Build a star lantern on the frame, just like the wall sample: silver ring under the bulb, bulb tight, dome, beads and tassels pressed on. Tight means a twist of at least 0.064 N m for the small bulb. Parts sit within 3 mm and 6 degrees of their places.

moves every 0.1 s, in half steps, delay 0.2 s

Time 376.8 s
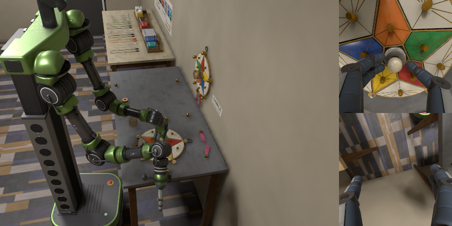C540 R501787439499600500495500600126t500425646i512574647m488574647e423764480 L498816557500600500557500582043t500530646i512471647m488470646e412765584

L498484501t500502500i500498500m500498500
L498466501m500498500
L498450501
L498454501
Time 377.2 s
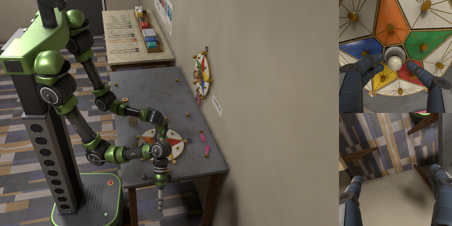C540 R501787439499600500495500600126t500425646i512574647m488574647e423764480 L498814557500600500557500582045t500531646i512469647m488469646e412765584

L498472501
L498490501500500500500
hold
hold
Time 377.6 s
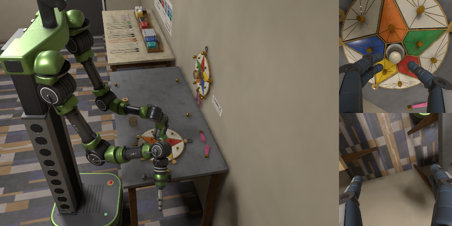C540 R500787439499600500495500600126t500425646i512574647m488574647e423764480 L498808557500600500557500582046t500532646i512469647m488469646e412765584

L492490507t500503500i500498500m500498500
L487482513t500504500i500496500m500496500
L473478525t500512500i500488500m500488500
L461482540t500503500i500496500m500496500
L440490556500502500500t500509500i500490500m500490500
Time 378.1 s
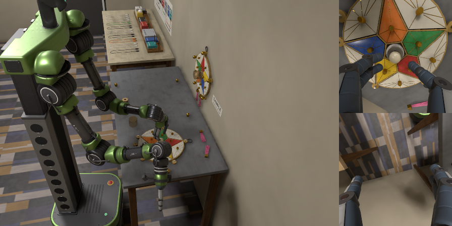C540 R501787439499600500495500600126t500425646i512574647m488574647e423764480 L496806558500600500557500582054t500536646i512465647m488465646e411765585

L424496571t500512500i500488500m500488500
L414500579
L412498580500502500500
L414498582
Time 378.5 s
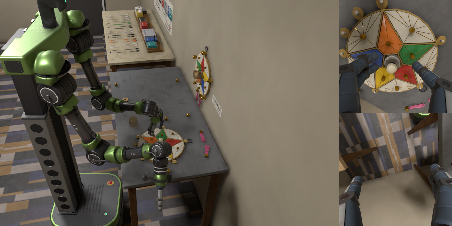C540 R501787439499600500495500600126t500425646i512574647m488574647e423764480 L487805567500600499558500582075t500547646i512455647m488455647e399770592

L414500582
L412500583500502500500
L410502584
L410500584503502501500
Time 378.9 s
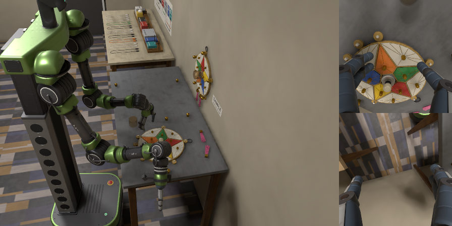C540 R500787439499600500495500600126t500425646i512574647m488574647e423764480 L470805583500600499559501581085t500552646i512450647m488450647e382772600

L417500580503502501500
L426502567
L438504553500502500500
L450508541
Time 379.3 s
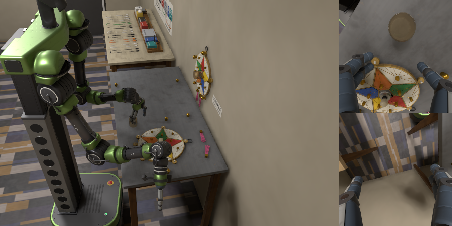C540 R500787439500600500495500600126t500425646i512574647m488574647e423764480 L456805597500600500560500580085t500552646i512450647m488450647e364770605

L463512531
L476516521
L485518514
L492514507
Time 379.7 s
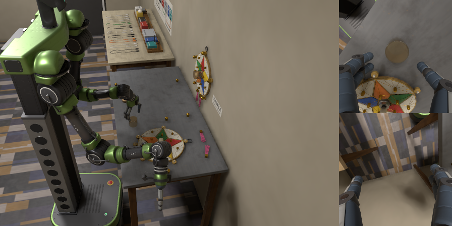C540 R500787439499600500495500600126t500425646i512574647m488574647e423764480 L449806602500600499560500580085t500552646i512450647m488450647e355768606

hold
L498502501
hold
hold
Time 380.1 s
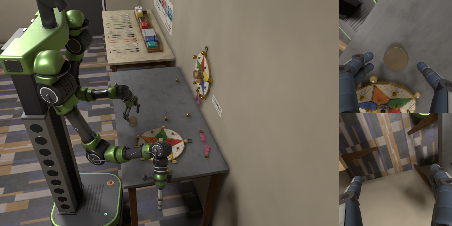C540 R501787439499600500495500600126t500425646i512574647m488574647e423764480 L448809604500600500560500580085t500552646i512450647m488450647e353767606

L498502501t500498500i500501500m500502500
L500506500t500494500i500504500m500505500
L502508499t500498500i500501500m500502500
L502510499t500501500m500499500
L502512499502500499500t500501500i500500499m500499500
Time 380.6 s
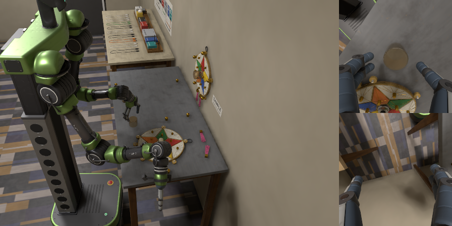C540 R500787439499600500495500600126t500425646i512574647m488574647e423764480 L448810603500600500560500580079t500548646i512452647m488453647e354767606

L500512500
L500512500i500501500
L500514500
L501514502
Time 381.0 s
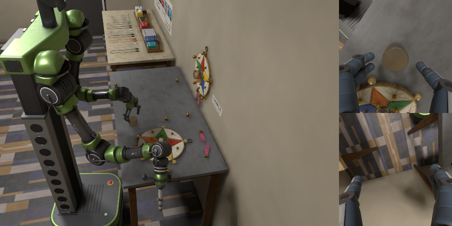C540 R500787439499600500495500600126t500425646i512574647m488574647e423764480 L449812603500600501560499580081t500549646i512452646m488451647e354767606

L501514502
L501512502t500499500i500501500m500502500
L500514500t500497500i500502500m500503500
L498514501t500499500i500501500m500501500
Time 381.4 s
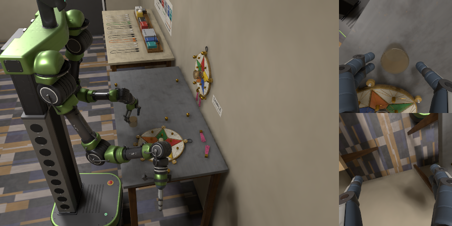C540 R500787439499600500495500600126t500425646i512574647m488574647e423764480 L449814603500600501560499580081t500549646i512452647m488452647e354767606

L497514499m500501500
L497514499
L497514499
L497514499
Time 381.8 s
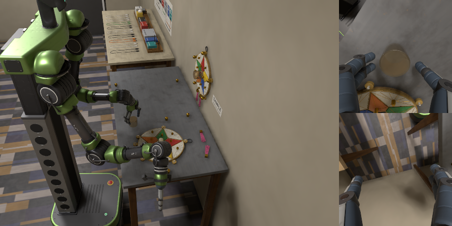C540 R500787439499600500495500600126t500425646i512574647m488574647e423764480 L449817603500600500560499580078t500548646i512453647m488453647e354767606

L497514499
L497510499
L498506501
hold
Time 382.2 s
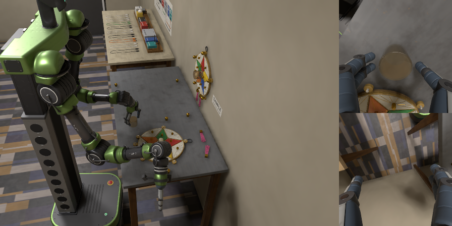C540 R500787439499600500495500600126t500425646i512574647m488574647e423764480 L449819603500600500560499580078t500548646i512453647m488453647e354767606

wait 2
Lt500496500i500504500m500504500
Li500503500
Lt500497500
Lt500495500i500505500m500505500
Lt500495500m500505500
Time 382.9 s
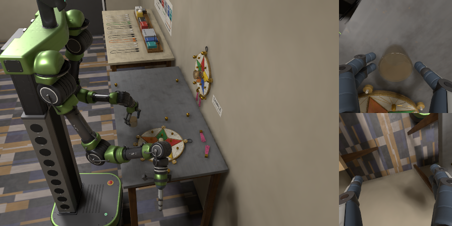C540 R500787439499600500495500600126t500425646i512574647m488574647e423764480 L449820603500600500560499580072t500545646i512456647m488457647e354767606

Li500505500m500505500
Lt500495500i500505500m500505500
Lt500495500i500505500m500505500
Lt500495500i500505500m500505500
Lt500495500i500505500m500505500
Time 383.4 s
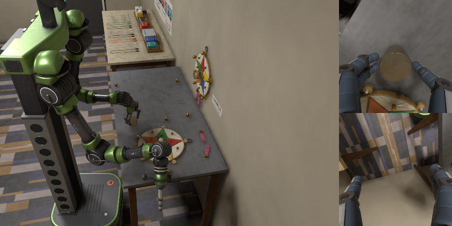C540 R500787439499600500495500600126t500425646i512574647m488574647e423764480 L449819603500600500560499580057t500537646i512463647m488464647e354767606

Lt500495500i500505500m500505500
Lt500495500i500505500m500505500
Lt500497499i500503499m500502499
Lt500489497i500508498m500508498
Lt500482495i500514497m500513497
Lt500479494i500516497m500515497
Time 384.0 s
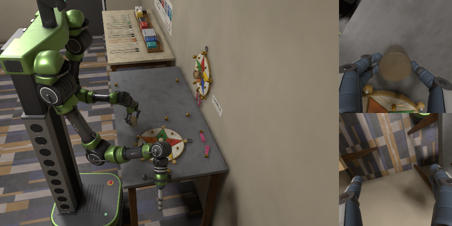C540 R500787439499600500495500600126t500425646i512574647m488574647e423764480 L449819603500600500560499580051t500534645i512466647m488467646e354767606

Li500517497m500516497
hold
Li500517496
hold
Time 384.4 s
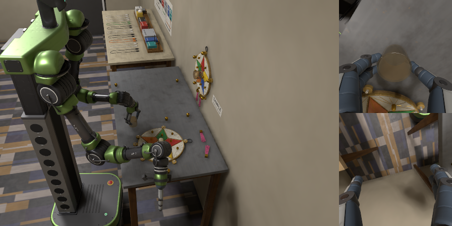C540 R500787439499600500495500600126t500425646i512574647m488574647e423764480 L449820603500600500560499580048t500532645i512466647m488468646e354767606

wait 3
L498486501
L498472501
L500448500
L502430499
